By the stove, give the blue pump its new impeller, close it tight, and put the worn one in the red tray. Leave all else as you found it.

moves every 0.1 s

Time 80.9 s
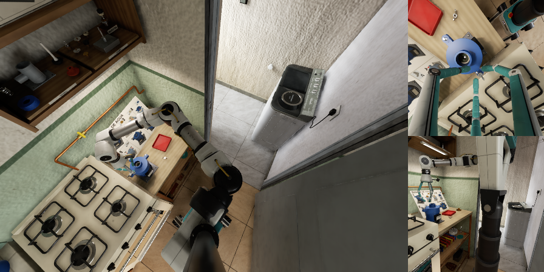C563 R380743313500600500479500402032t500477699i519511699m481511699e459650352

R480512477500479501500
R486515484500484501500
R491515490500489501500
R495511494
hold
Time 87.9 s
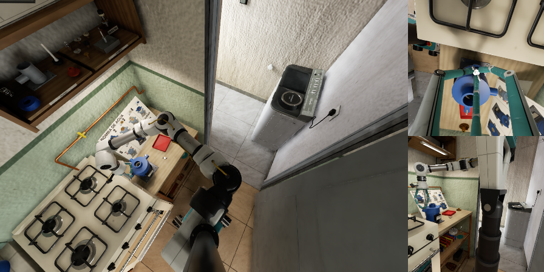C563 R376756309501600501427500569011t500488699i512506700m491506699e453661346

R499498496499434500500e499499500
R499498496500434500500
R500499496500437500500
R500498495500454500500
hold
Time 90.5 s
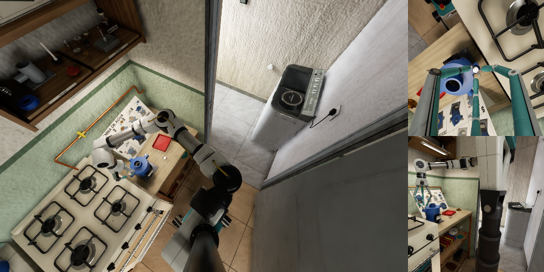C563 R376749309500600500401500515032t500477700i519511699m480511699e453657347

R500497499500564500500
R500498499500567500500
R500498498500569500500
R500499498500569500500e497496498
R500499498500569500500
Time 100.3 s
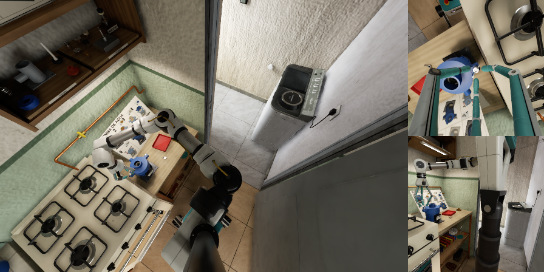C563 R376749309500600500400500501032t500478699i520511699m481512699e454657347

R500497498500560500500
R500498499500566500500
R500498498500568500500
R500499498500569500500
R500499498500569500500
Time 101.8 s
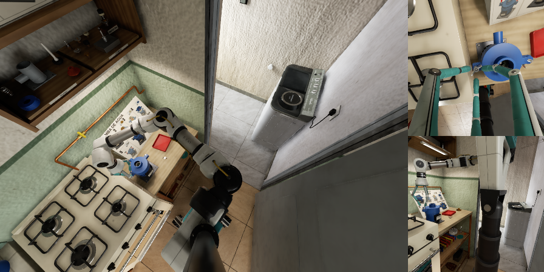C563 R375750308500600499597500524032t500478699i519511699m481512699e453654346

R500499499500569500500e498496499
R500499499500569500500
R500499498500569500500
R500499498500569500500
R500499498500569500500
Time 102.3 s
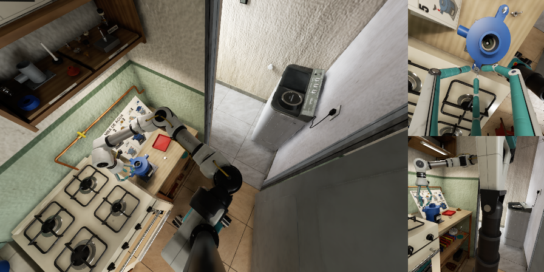C563 R375749308500600500574500432032t500478699i519511699m481512699e452652346

R501499499500569500500
R501499499500569500500
R500499499500569500500
R500499498500566500500
R500499498500551500500
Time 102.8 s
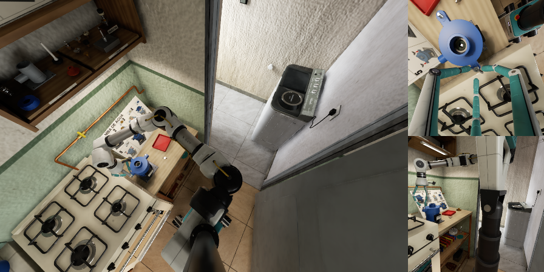C563 R375749309499600500484500401032t500478699i519511699m481512699e452650346

R501500498500533500500
R501505499500517500500e499500499
R501510499
R500514499
R500515498
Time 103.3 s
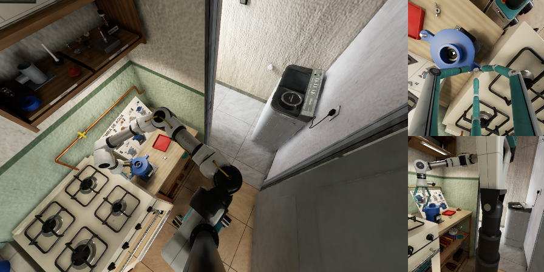C563 R375753309500600500456500410032t500478699i519511699m481512699e452652345

R499510498
R500505498
hold
hold
hold
Rt500501500i498499500m502499500
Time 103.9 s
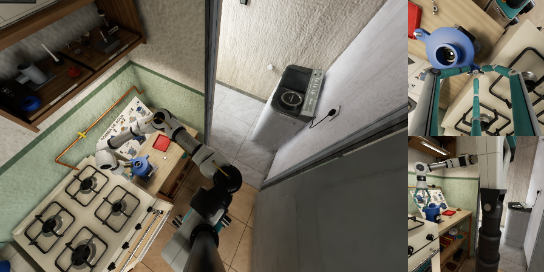C563 R375756309499600500456500410032t500478699i519511699m481512699e451653345

R500499499t500504500i496498500m503497500
Ri496498500m503497500
Rt500504500i496498500m503498500
Rt500504500i496497500m504498500
Ri496497500
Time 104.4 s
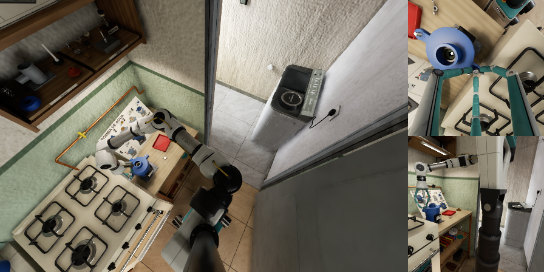C563 R375756309499600500456500410020t500484699i515508700m486508699e451653345

Rt500504501i495498500m504498501
Rt500499500i495498499m504498500
Rt500498500i494498499m504498500
Rm501499500
Ri494498500
hold
Ri493498499
R500499499500488500500t500503499i493498497m505498498
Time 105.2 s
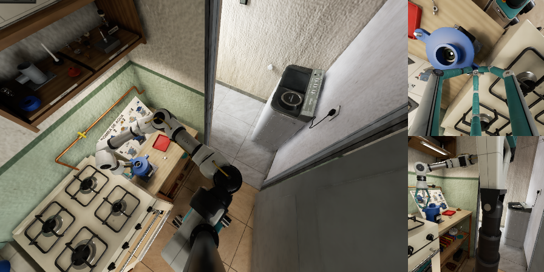C563 R375756309499600500456500410016t500483699i512505701m489506700e451653345

R500500499500466500500t500508498i487495495m511494496
R500500499500446500500t500512496i482491492m517491493
R500499499500435500500t500512496i482490492m517491493
R499499499500430500500m517491493
R499499499500429500500t500509497
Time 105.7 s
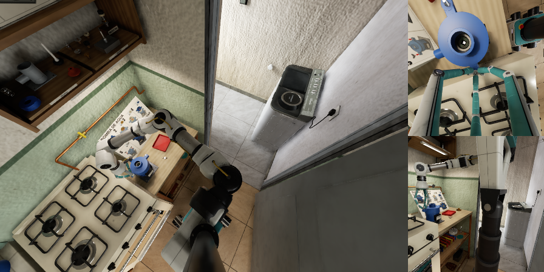C563 R375756309500600500523500403012t500486698i510505700m490505700e451655345

R499498499500429500500
R499498499500429501500
R499499499500429501500
R499499498500429501500
R499499498500429500500
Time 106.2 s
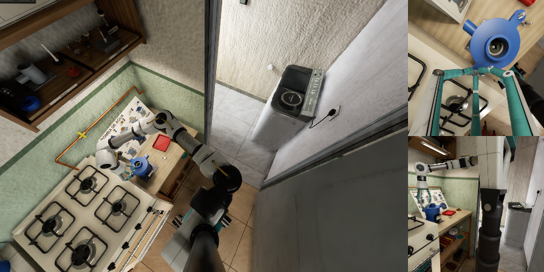C563 R375756308500600499595500468012t500487698i510505700m489505700e452657346

R499499498500429500500e500501500
R499498498500428501500
R500498498500428501500
R500498498500429501500
R500498497500429500500
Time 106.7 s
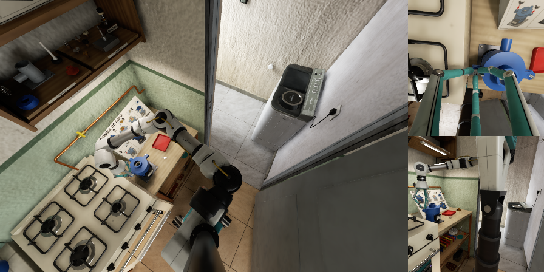C563 R375754308500600500577500564012t500486698i509505700m489505700e452656346

R500498497500429500500t500505498i488494495m514495495
R500498497500429500500
R500499497500429500500i487493495m515494494e501501500
R500499497500429500500t500507498i485492494m516492493
R501499497500429500500t500508498i484491494m518491493
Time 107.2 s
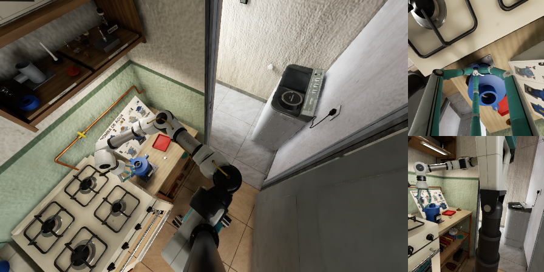C563 R375755308501600500486500599012t500486698i510505700m489505700e452658345

R501499497500429500500t500509497i483491493
R501499498500428500500
R501499498500428500500
R501499498500429500500
R501499499500429500500t500504499i488493495m514494495
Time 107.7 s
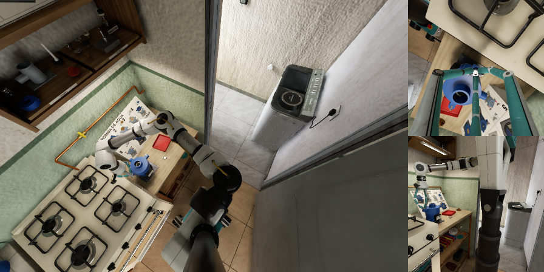C563 R375755308500600500408500540012t500487698i509506700m489505700e453659346

R501499499500441500500
R501499499500463500500
R501499499500483500500t500505499
Rt500506498i486493495m516493494
Rt500508498i485492494m518492493
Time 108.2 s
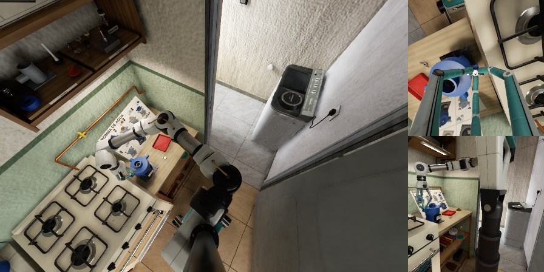C563 R375755309500600500401500488012t500486698i510505700m489505700e453660346

Rt500509497i483491493m519491492
Rt500507498i487493495m515493494
Rt500502499i496498498m505498498
Rt500499500i501500500m499500500
Rt500498500i501501500m499501500
Rt500497500i501501500m499501500
Rt500497500i502501500m498501500
Rt500494501i506503500m494503500
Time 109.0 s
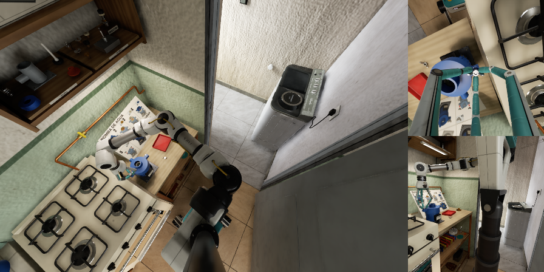C563 R376755309500600500401500488019t500483698i513507700m486507700e453660346

Rt500492501i508505500m493504500
Ri506504500m495503500
Rt500498501i503502500
R500498498t500502500
R500493499500502500500t500502500
R500488499500504500500
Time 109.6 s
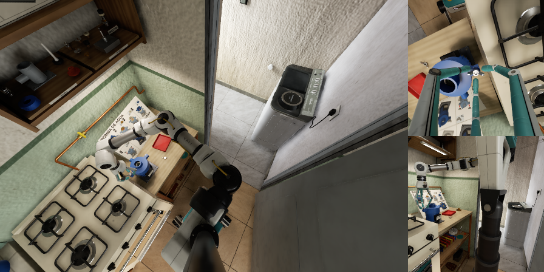C563 R376755309500600500401500489033t500477699i520512700m480511700e453660346

R500483500500505500500
R501483499500509500500
R500487499500526500500e499491500
R500493499501545500500
R500497499501560499500
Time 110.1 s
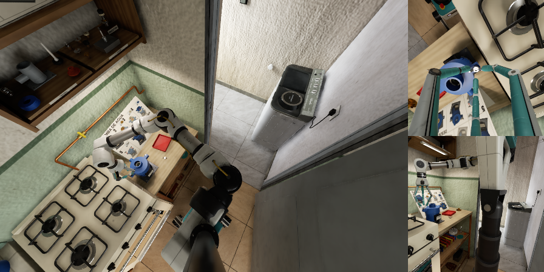C563 R375750309500600500401500515033t500478699i520512700m480511700e453656347

R500499498500566500500
R500500498500569500500
R500499498500569500500
R500499498500569500500
R500499498500569500500e499495499
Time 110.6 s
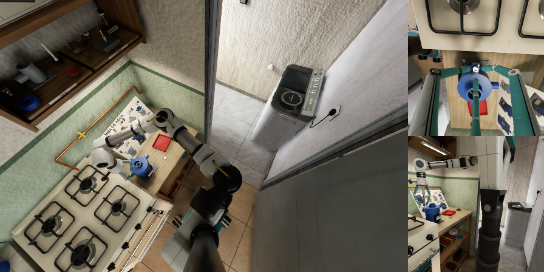C563 R375749309500600500456500590033t500478699i520512700m480511700e453655346

R501499498500569500500
R500499498500569500500
R500498498500569500500
R500499499500569500500
R500498499501569500500
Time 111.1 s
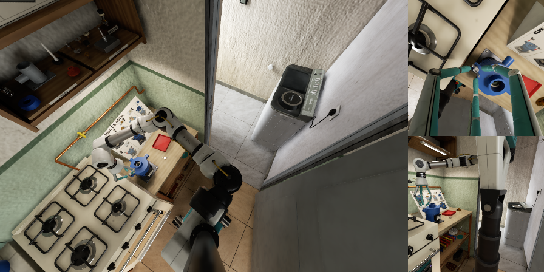C563 R375750308500600499551500586033t500478699i520512700m480511700e453653346

R501499499501569500500
R500498499500569500500
R500499498500569500500
R500499498500569500500e499496500
R501499498500569500500
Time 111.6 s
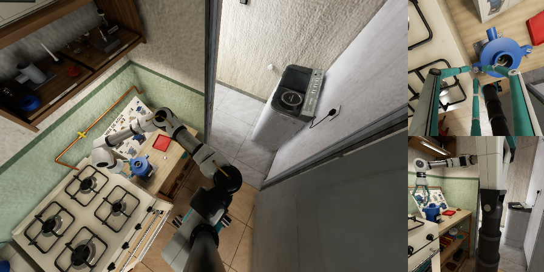C563 R375749308500600499600500505033t500478699i520512700m480511700e452652346

R501499498500569500500
R501499499500569500500
R501499499500569500500
R500500498500569500500
R500499498500569499500
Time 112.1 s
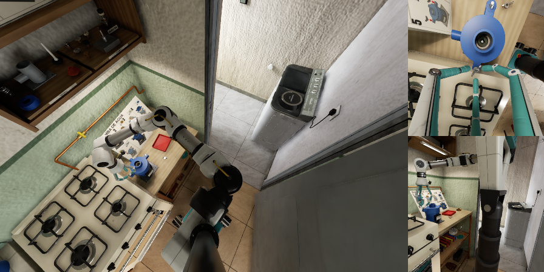C563 R375749309499600499559500419033t500478699i520512700m480511700e453650346

R500499498500569499500e498493497
R500498498500569500500
R500499498500566500500
R500498498500551500500
R501500499500533500500
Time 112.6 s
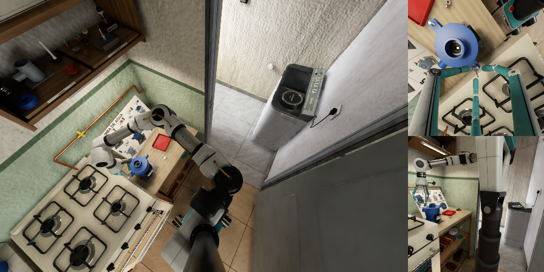C563 R375747309499600500470500405033t500478699i520512700m480511700e452645345

R500505499500517500500
R500511499
R500515499
R500515499
R500510499
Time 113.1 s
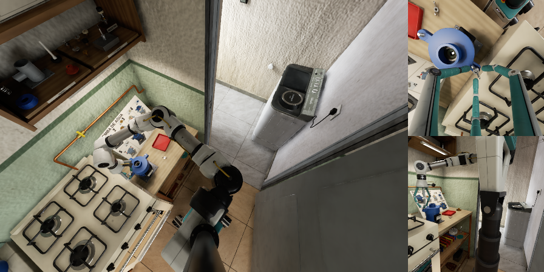C563 R375752309499600500456499410033t500478699i520512700m480511700e451648344

hold
hold
hold
hold
Rt500505500i495497500m506498500
hold
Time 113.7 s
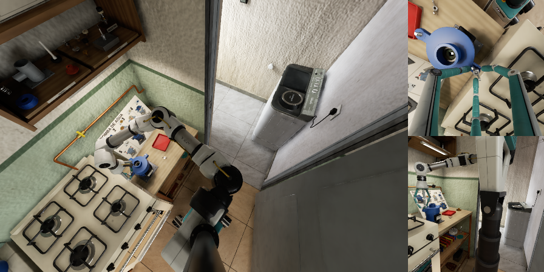C563 R375753309499600500456499410027t500480699i517510700m483510700e451648344

Rt500505500i495497500m505497500
Rt500505500i495497499m505497499
Rt500505500i495497500m505497500
Rt500505500i495497500m505497500
Rt500501500i499499500m501500500
Rt500505498i493496497m506497497
Rt500509496i487492494m512493494
Rt500512495i484490492m516491493
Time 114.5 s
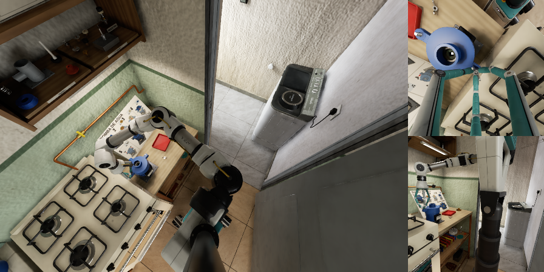C563 R375753309499600500456499410012t500488699i511507699m490506699e451648344

hold
Ri485491493
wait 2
R501498498500477500500
R501498498501455500500
R501498498501437500500
R500498498501431500500i487489494m516495494
